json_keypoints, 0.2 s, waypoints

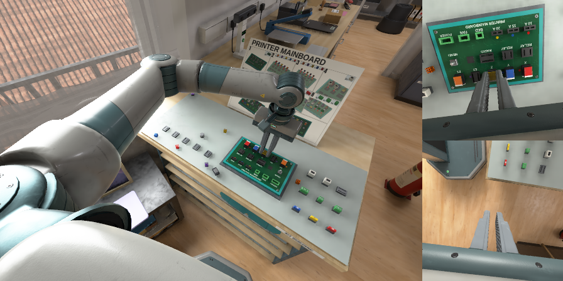R 344 -340 1087, 0 0 -100, 99 -16 0, 13. L 554 31 890, 1 0 -100, 16 99 0, 15. Base. Camera 123 32 1425, 56 28 -78, 45 -90 0
{"right": {"points": [344.0, -340.1, 1207.4, 327.2, -337.7, 1087.5, 359.8, -342.9, 1087.4]}, "left": {"points": [553.7, 31.2, 1010.3, 557.1, 47.9, 890.3, 551.5, 13.6, 890.4]}, "base": [0.0, 0.0, 0.000]}

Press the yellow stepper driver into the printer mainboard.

{"right": {"points": [343.9, -340.4, 1207.4, 327.2, -338.1, 1087.4, 359.7, -343.3, 1087.3]}, "left": {"points": [554.2, 30.4, 1010.4, 555.6, 40.2, 890.4, 552.5, 20.4, 890.4]}, "base": [0.1, 0.3, 0.000]}
